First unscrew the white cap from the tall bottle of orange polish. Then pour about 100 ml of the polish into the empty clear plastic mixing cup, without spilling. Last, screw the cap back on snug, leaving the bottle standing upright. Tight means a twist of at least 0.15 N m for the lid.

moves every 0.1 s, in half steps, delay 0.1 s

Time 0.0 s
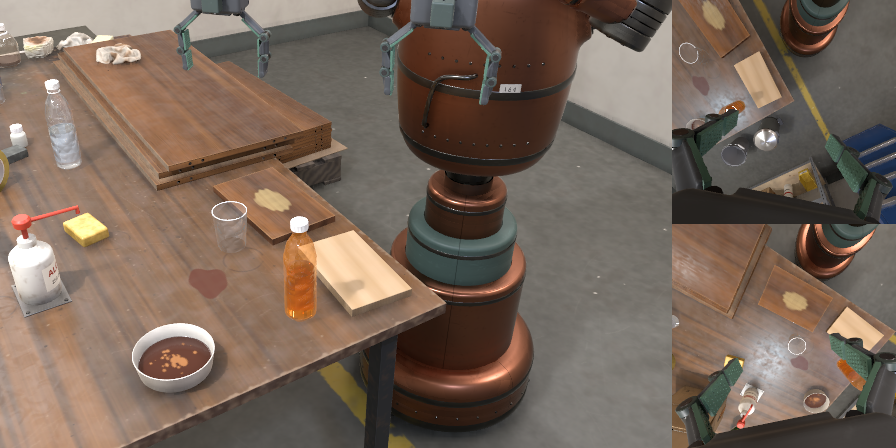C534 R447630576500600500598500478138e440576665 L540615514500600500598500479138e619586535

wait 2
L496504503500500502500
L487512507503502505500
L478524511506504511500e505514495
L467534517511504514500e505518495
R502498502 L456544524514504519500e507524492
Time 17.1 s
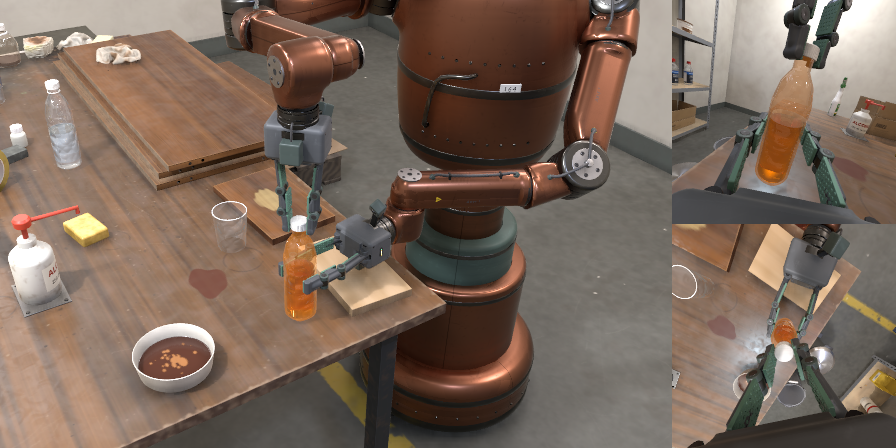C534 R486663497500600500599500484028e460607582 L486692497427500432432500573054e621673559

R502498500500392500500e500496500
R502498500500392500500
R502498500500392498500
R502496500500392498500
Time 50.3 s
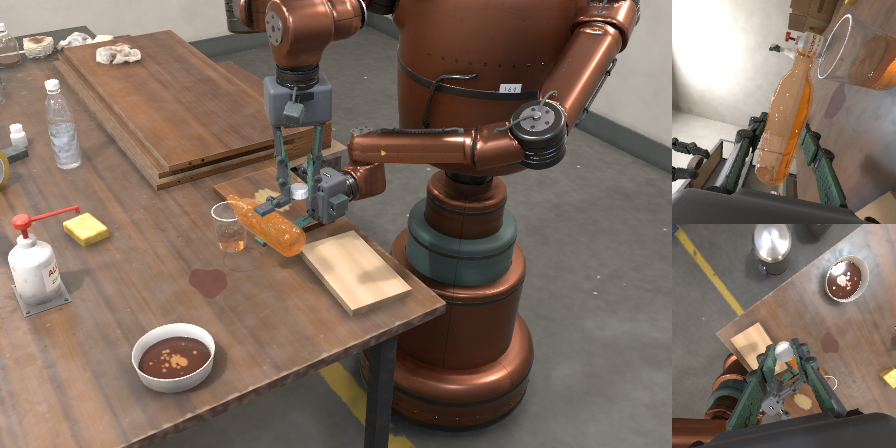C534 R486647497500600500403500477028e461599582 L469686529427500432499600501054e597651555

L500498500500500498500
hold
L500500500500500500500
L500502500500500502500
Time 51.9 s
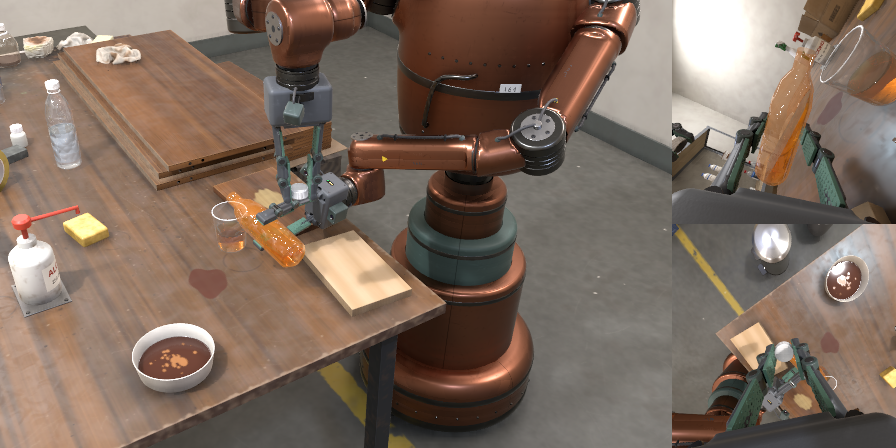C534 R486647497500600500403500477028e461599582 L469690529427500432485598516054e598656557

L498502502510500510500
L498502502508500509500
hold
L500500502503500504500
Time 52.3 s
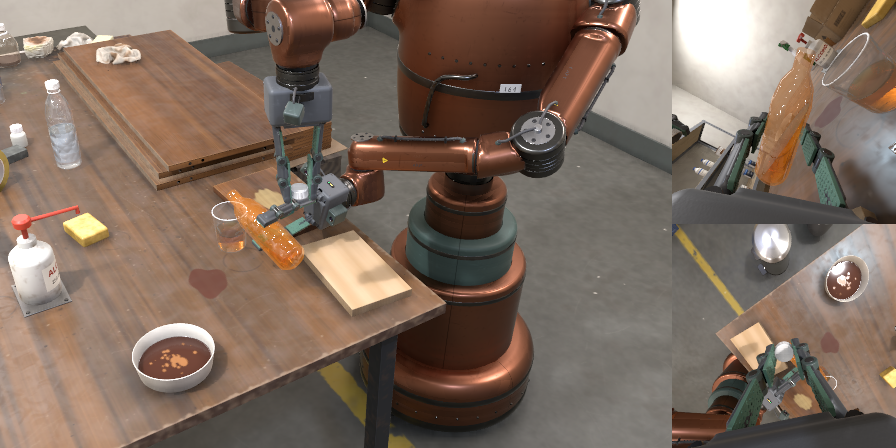C534 R486647497500600500403500477028e461599582 L469690529427500432480596521054e599658558

L500498502502500502500
hold
hold
hold
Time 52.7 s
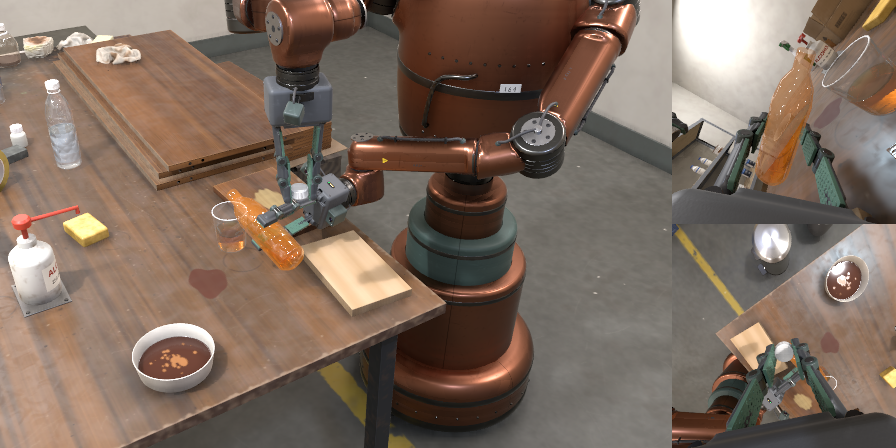C534 R486647497500600500403500477028e461599582 L469691529427500432479595523054e599659558

hold
L502498500500500502500
L502498500503500504500
L502498500505500505500
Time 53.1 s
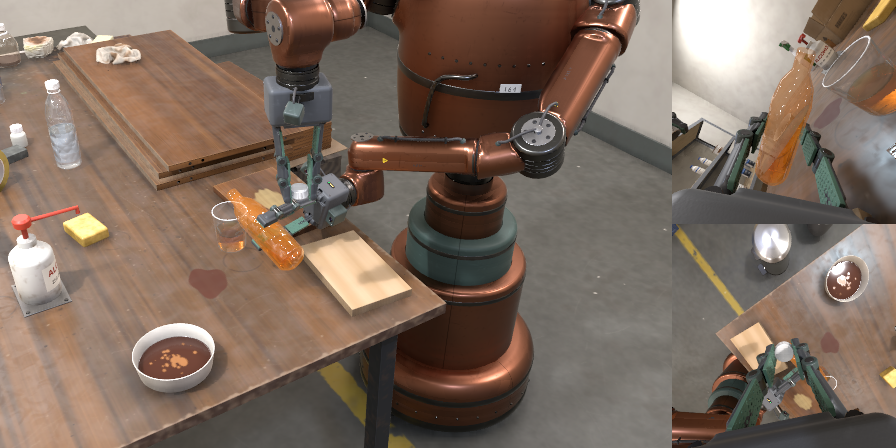C534 R486647497500600500403500477028e461599582 L469690529427500432479595523054e599659558

L500496500506500507500
L500494500508500507500
L502494500508500509500e504500497
L504494497510500510500
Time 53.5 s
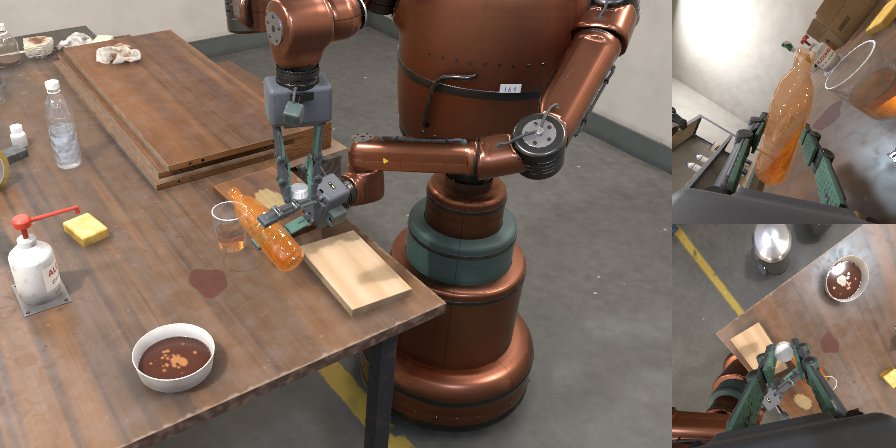C534 R486647497500600500403500477028e461599582 L469690529427500432476593526054e600660559

L505494495513500512500
L507494492513500514500
L506494491515500513500
L508494488515500515500
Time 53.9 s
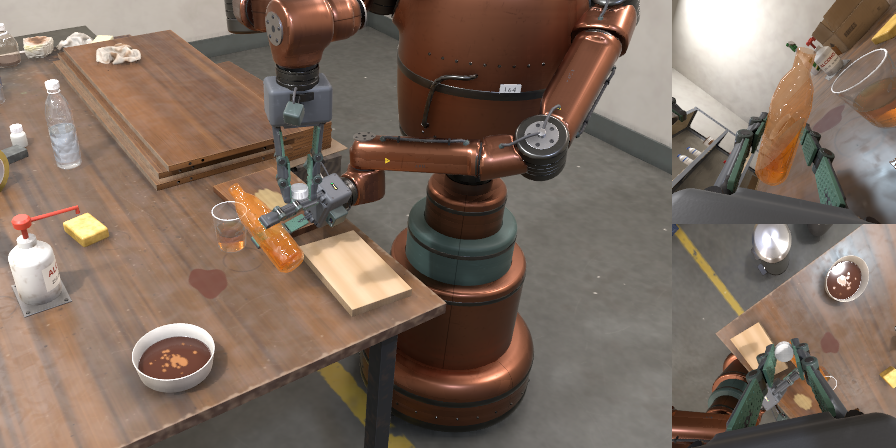C534 R486647497500600500403500477028e461599582 L469689528427500432470590533054e601660558

L509492484518500517500
L511492483518500517500
L512492481518500519500
L512492479518500519500
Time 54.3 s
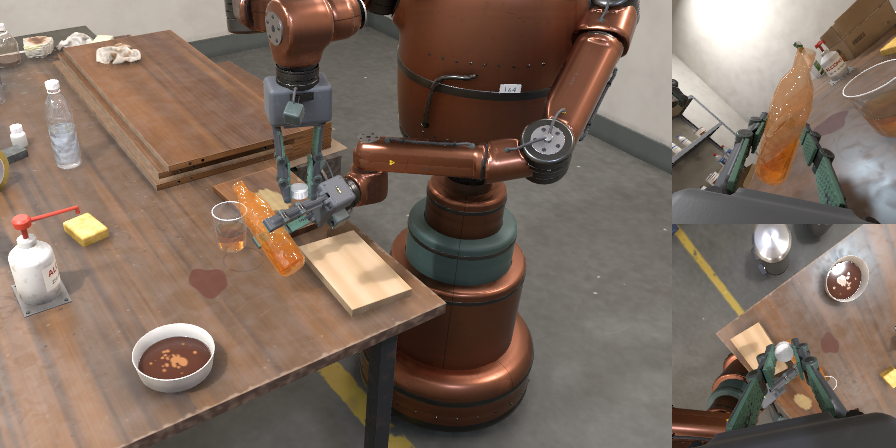C534 R486647497500600500403500477028e461599582 L471689526427500432462583541054e603662558

L514494477520500518500e519508494
L515492474521500520500e521506494
L515494474521500520500
L515494474521500520500
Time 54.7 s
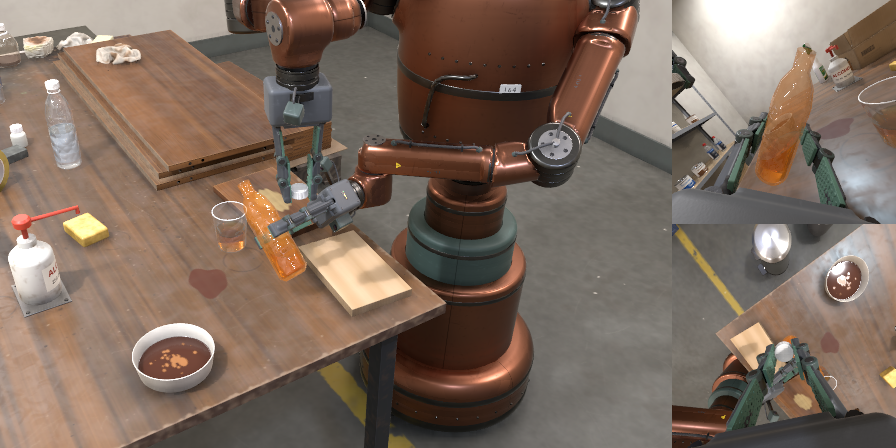C534 R486647497500600500403500477028e461599582 L473688522427500432454573550054e606664557

L517496474523500520500
L517498472523500522500
L519498472523500522500
L517498472523500522500
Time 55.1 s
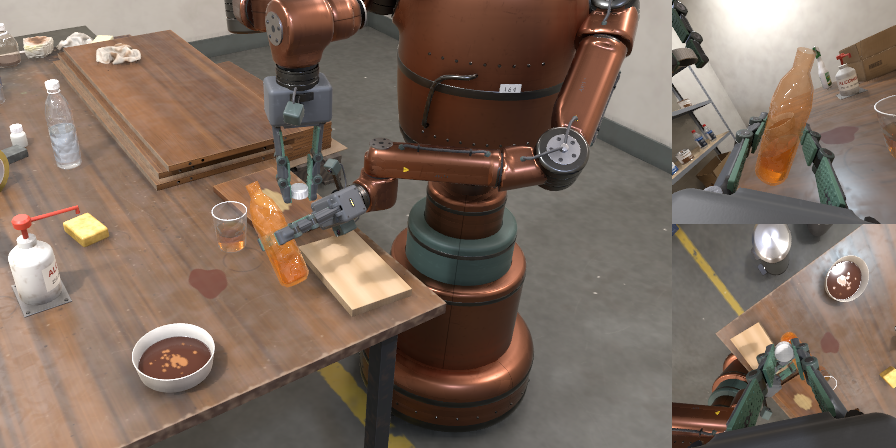C534 R486647497500600500403500477028e461599582 L475687518427500432446561558054e610666557

L519498472521500520500
L518498470521500520500
L518498470521500520500e520508498
L518498470521500520500
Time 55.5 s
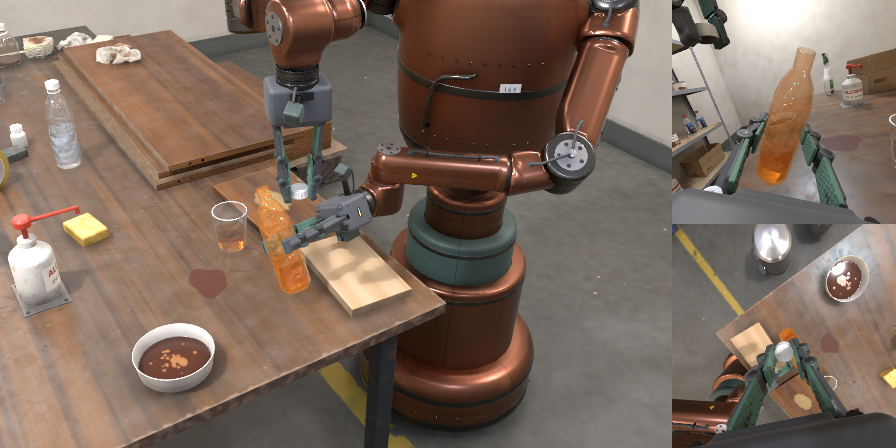C534 R486647497500600500403500477028e461599582 L478687513427500432440547565054e613668558

L517496472521500520500
L516498470521500520500
L517500472520500518500
L517500472520500518500
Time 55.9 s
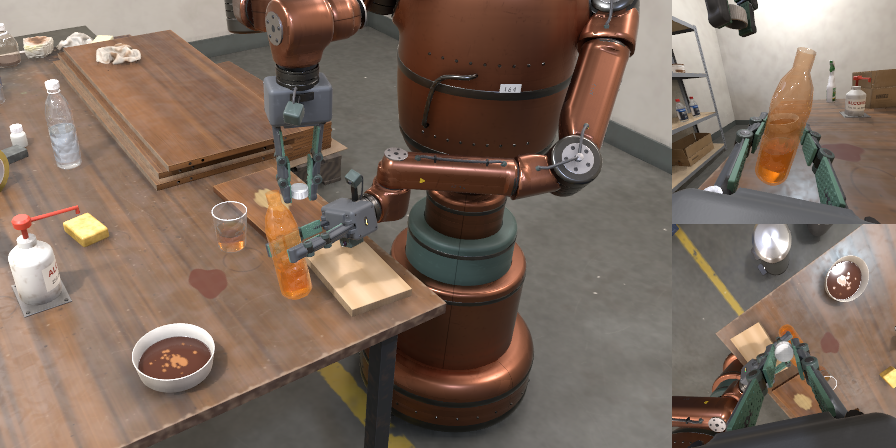C534 R486647497500600500403500477028e461599582 L480687508427500432436532570054e616670558

L517498474518500517500
L515498474518500517500
L515498476515500515500
L514500477515500515500
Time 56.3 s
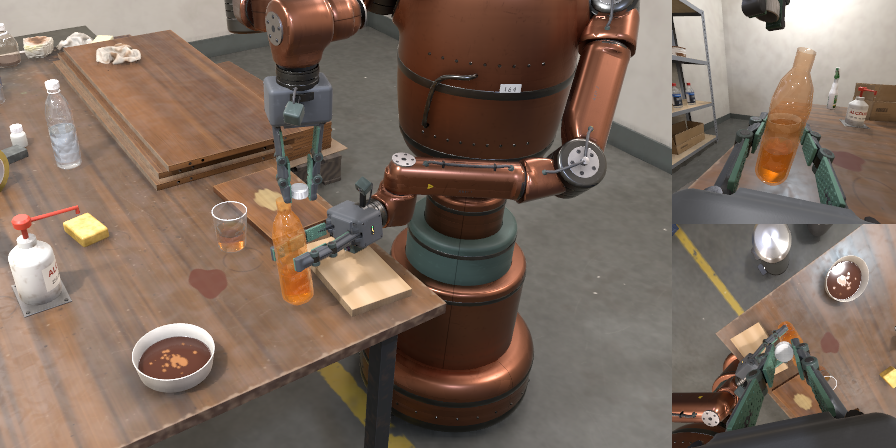C534 R486647497500600500403500477028e461599582 L482687504426500432433518572054e619671558

L514498479513500514500
L512498481513500512500
L510498481510500510500
L509502484510500508500
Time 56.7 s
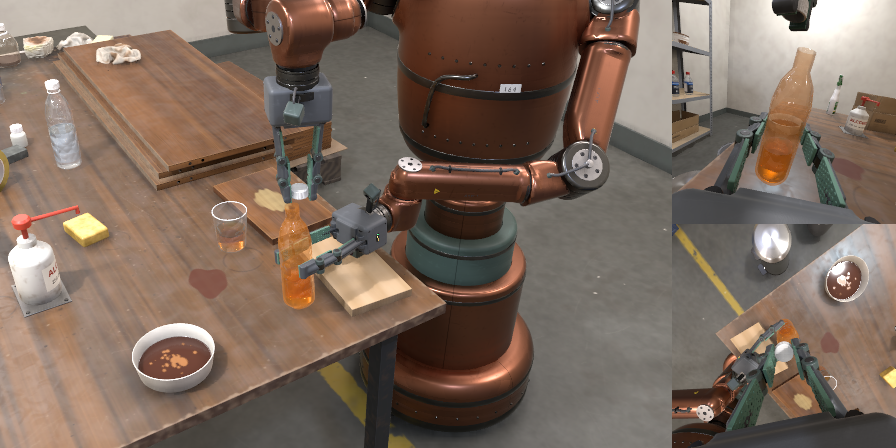C534 R486647497500600500403500477028e461599582 L484687500427500432432508573054e620673559

L509504486508500509500
L508506488508500507500
L507508492
L505510495
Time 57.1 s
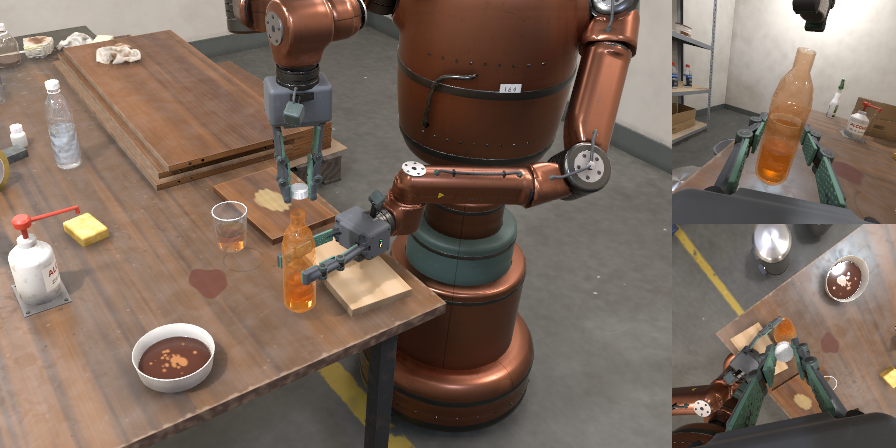C534 R486647497500600500403500477028e461599582 L486688498426500432432501574054e621674559

L504510497e500502500
L502512498e498502502
L502510500e496502503
L502510500e497504505
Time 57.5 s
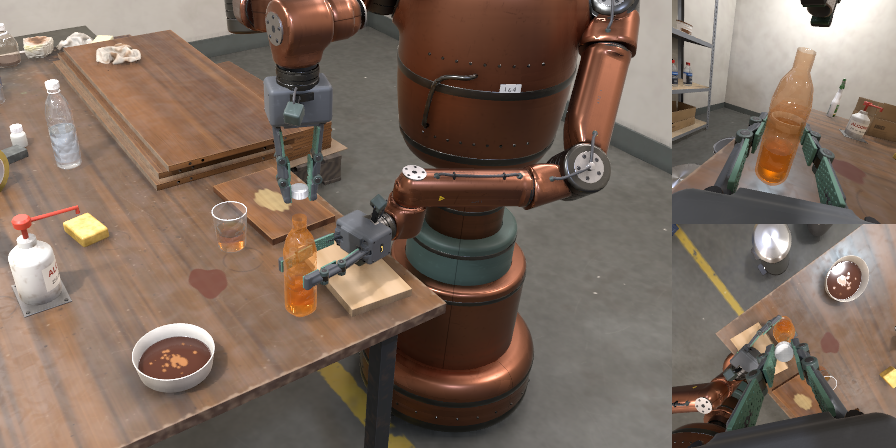C534 R486647497500600500403500477028e461599582 L486690497426500432432500574054e621674560

L500510502e497504505
L500508502e497504505
L500506500e496502503
L500504500e496502503
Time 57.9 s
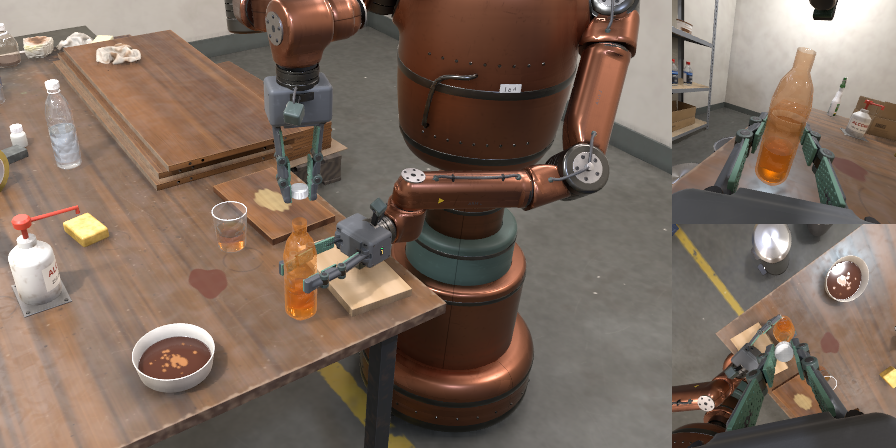C534 R486647497500600500403500477028e461599582 L486692497426500432432501574054e621675561

Le498502502
hold
hold
hold
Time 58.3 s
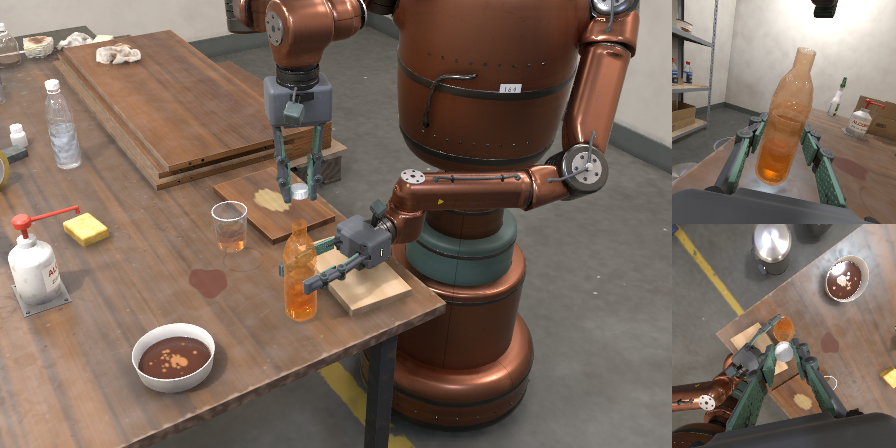C534 R486647497500600500403500477028e461599582 L486692497426500432432501574054e621675561

R502500502
R500504500
R500510500500498500500
R500516500500496500500
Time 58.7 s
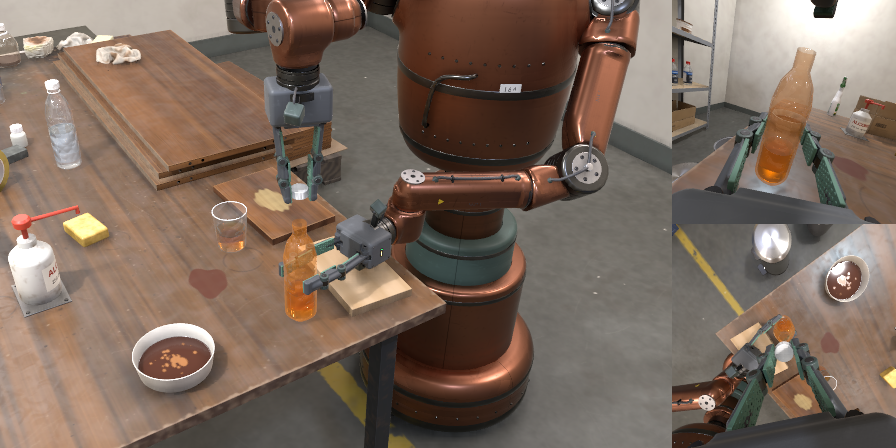C534 R486648497500600500403500477028e461599582 L486692497426500432432501574054e621675561

R502522502500494500500
R502526502500492500500
R502530502500492500500
R502530500500492500500
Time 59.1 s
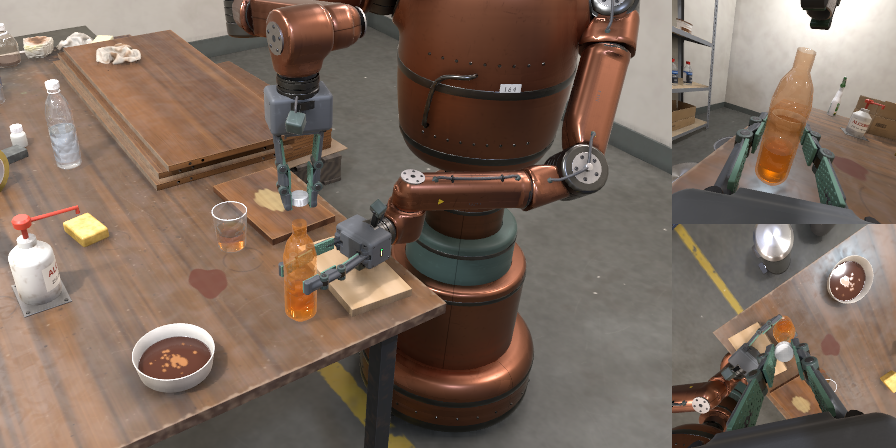C534 R486651497500600500404500473028e461601582 L486692497426500432432501574054e621675561

R500530500500492500500
R500530502500492500500
R500528502e495506505
R500524502500494500500
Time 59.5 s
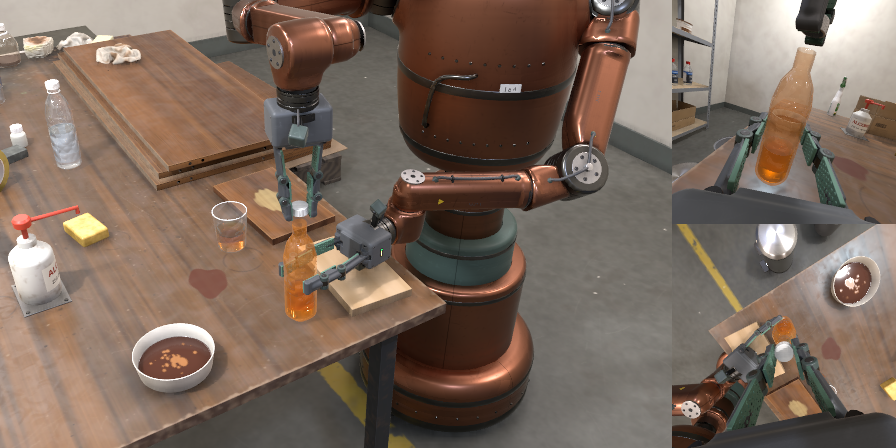C534 R486656497500600500405500469028e461604582 L486692497426500432432501574054e621675561

R500518502
R500512502500496500500
hold
hold
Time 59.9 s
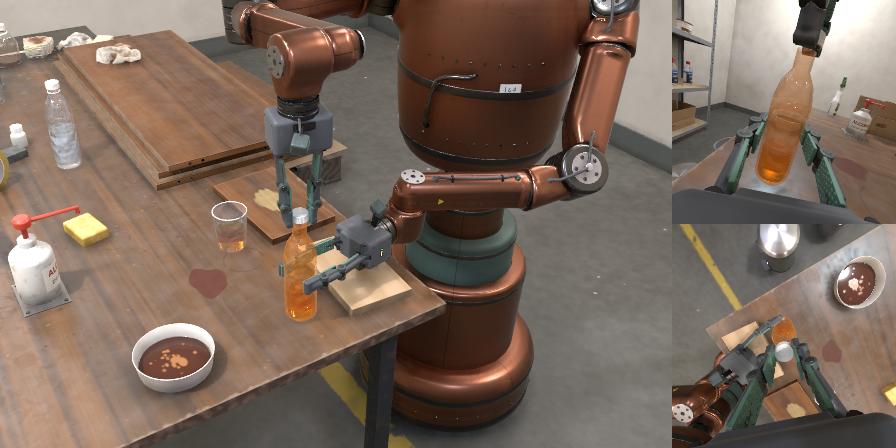C534 R486659497500600500406500467028e460604582 L486692497426500432432501574054e621675561

hold
hold
R502500498
hold
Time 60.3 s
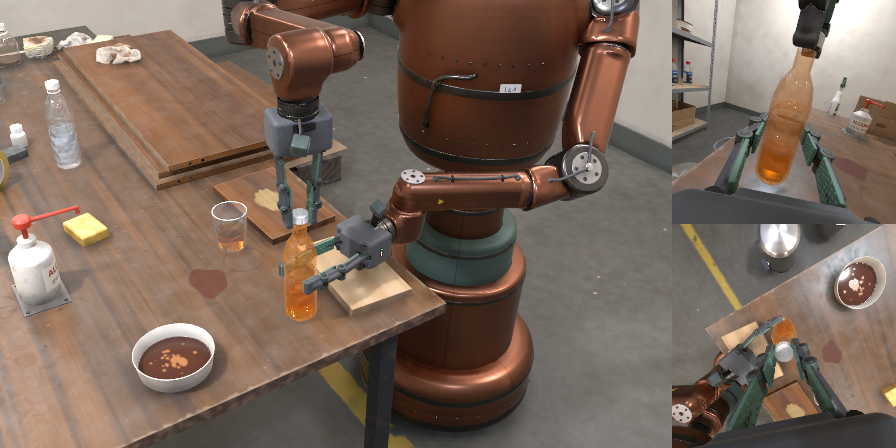C534 R486660497500600500406500467028e460605583 L486692497426500432432501574054e621675561

R502500498
R502500498
R502502500
R502504500
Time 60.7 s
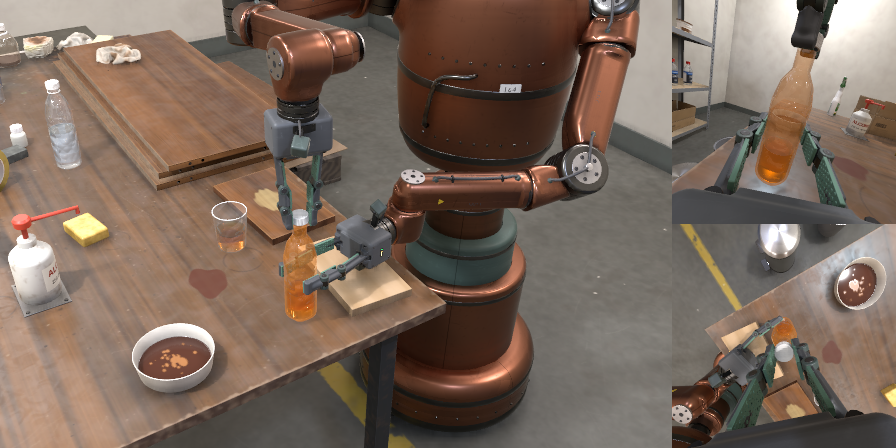C534 R486660497500600500406500467028e460605582 L486692497426500432432501574054e621675561

R500508500
R500508500
R500508502
R500508502
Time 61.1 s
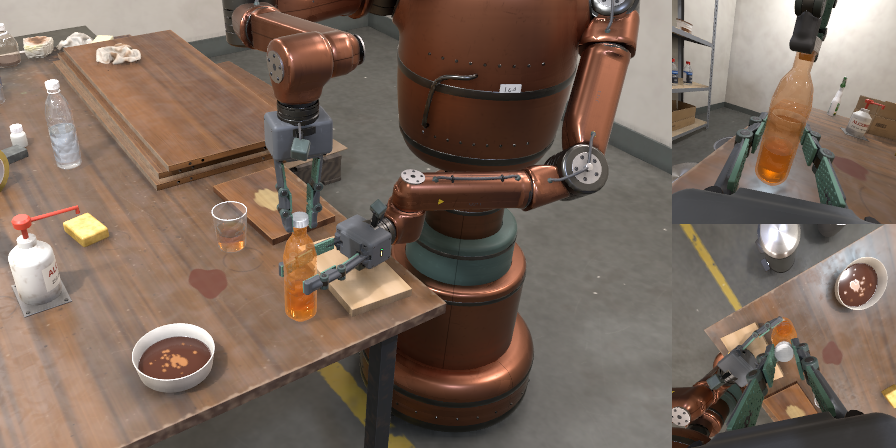C534 R486661497500600500406500467028e461605582 L486692497426500432432501574054e621675561

R502508502
R502508502
R502506500
R500504500 L500498502500500500500
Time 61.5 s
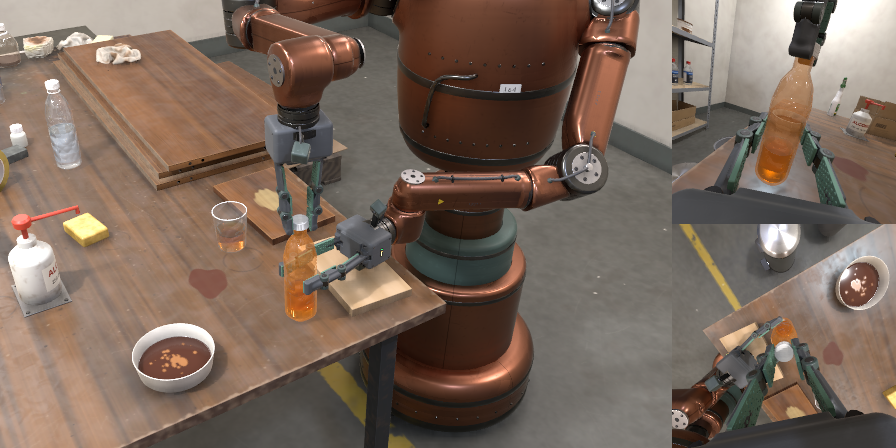C534 R486662497500600500406500467028e460606582 L486692497427500432432500573054e621675561

R500502500
hold
hold
R500502502500504500505
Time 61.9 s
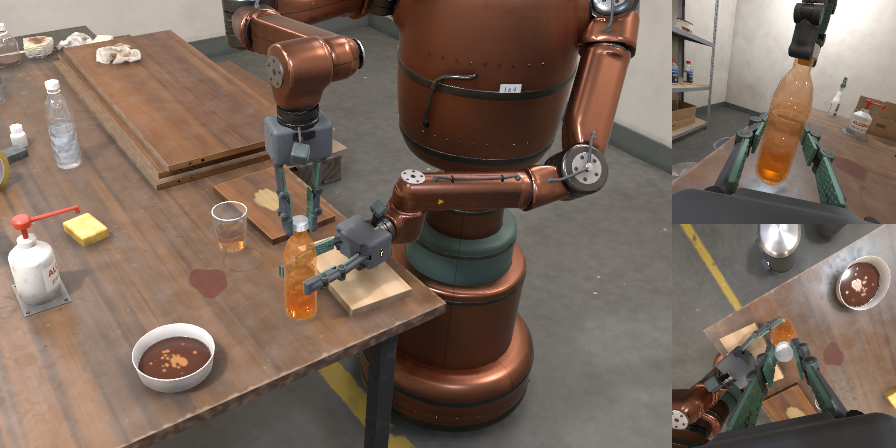C534 R486663497500600500406500466028e460606582 L486692497427500432432500573054e621675561

R500502502500508500500
R500502502500516500500
R500502500500526500500
R500502500500536500500
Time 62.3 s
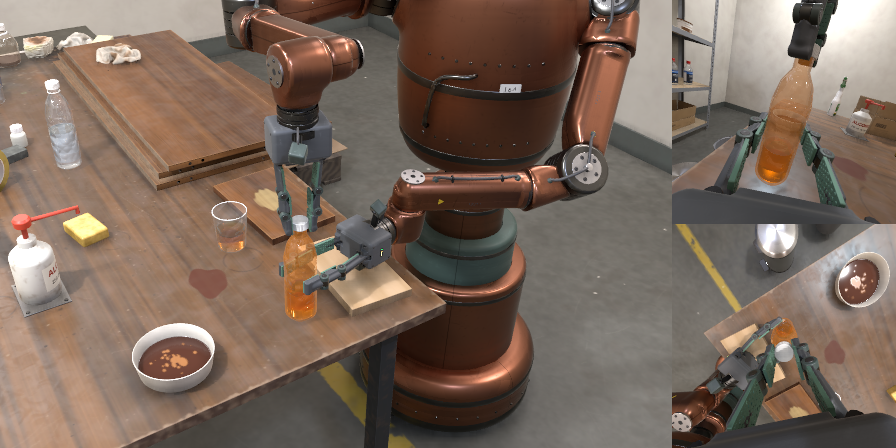C534 R486663497500600500404500471028e460606582 L486692497427500432432500573054e621675561

R500502500500548500500
R502502500500558500500
R502502502500570502500
R502502502500582502500
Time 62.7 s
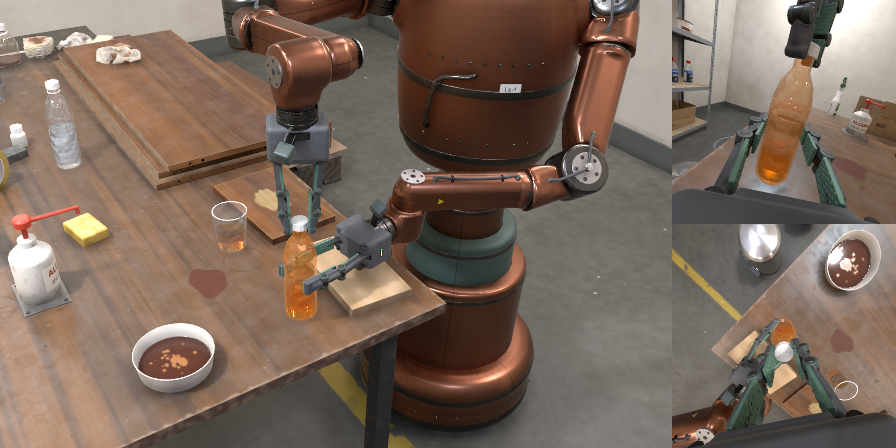C534 R486663496500600500400500497028e460607582 L486692497427501432432500573054e621675561

R502502502500590500500
R500502502500598500500e498498502
R500502500500604500500
R500502500500608500500
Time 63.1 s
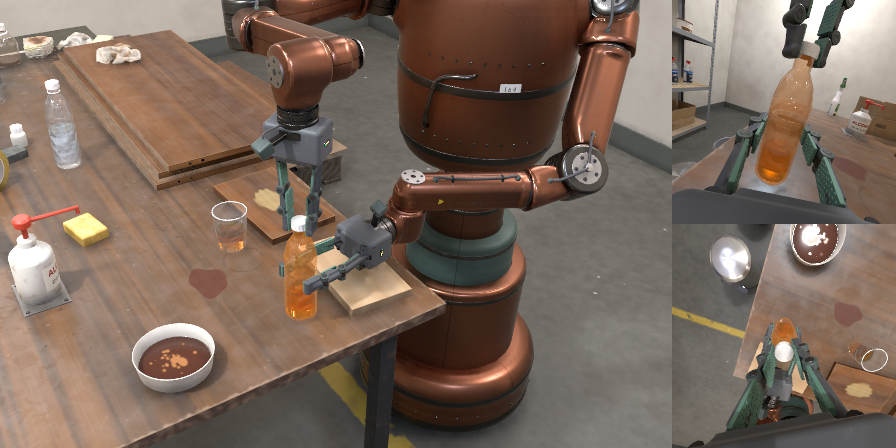C534 R486663497500600500410500544028e460607582 L486692497427500432432500573054e621675561

R502502500500608500500
R502502502500608500500
R502502502500608500500e500498498
R502502502500610500500
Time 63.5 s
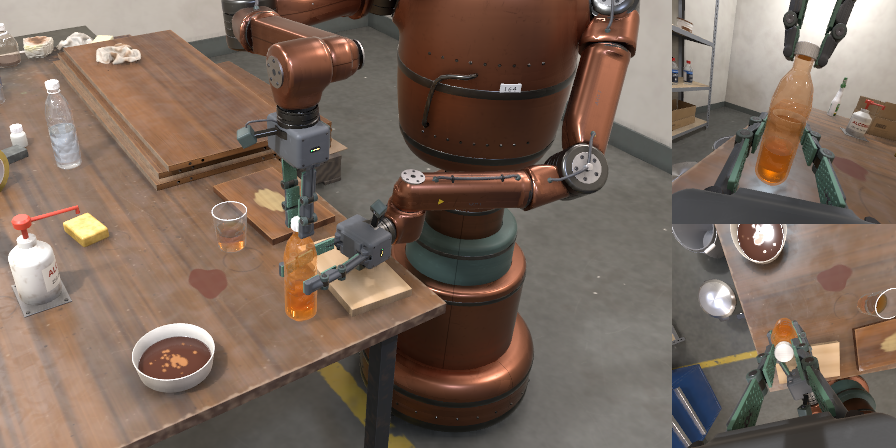C534 R486663496500600500449500586028e460607582 L486692497427500432432500573054e621675561

R502502500500610500500
R502502500500610500500
R502502500500608500500
R502502500500608500500
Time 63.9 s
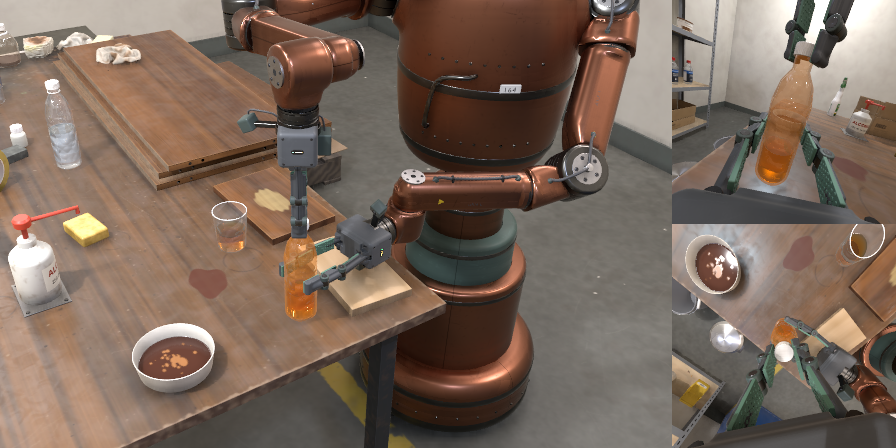C534 R486663497500600500506500600028e460607582 L486692497427500432432500573054e621676561

R502502500500608500500e499498504
R502502500500608500500
R502502500498610500500
R502502500498610500500
